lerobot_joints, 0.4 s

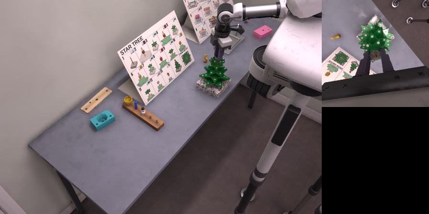R joints 107 108 -86 134 -74 81 154, 510 -208 1008, 0 0 -100, -80 60 0, 25. Torso joints 686. Base. Camera 113 850 1948, 36 -53 -77, -83 -56 -1
{"j1.pos": 106.5, "j2.pos": 108.2, "j3.pos": -85.7, "j4.pos": 133.9, "j5.pos": -74.0, "j6.pos": 80.7, "j7.pos": 153.7, "grip.pos": 23, "t1.pos": 685.8, "forward.pos": 0.0, "left.pos": 0.0, "turn_left.pos": 0.0}

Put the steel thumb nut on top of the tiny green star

{"j1.pos": 106.5, "j2.pos": 108.1, "j3.pos": -86.0, "j4.pos": 134.0, "j5.pos": -74.2, "j6.pos": 80.4, "j7.pos": 154.3, "grip.pos": 35, "t1.pos": 685.5, "forward.pos": 0.0, "left.pos": 0.1, "turn_left.pos": 0.0}
